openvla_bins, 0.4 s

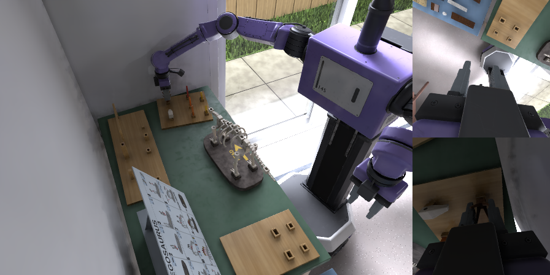R -196 -208 1530, 5 67 74, -21 -72 66, 26. L 377 162 742, 4 68 74, -59 -58 56, 40. Base. Camera 1822, -4 -67 -74

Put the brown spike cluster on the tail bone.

129 120 110 128 128 128 45 128 128 128 128 128 128 110 128 128 128
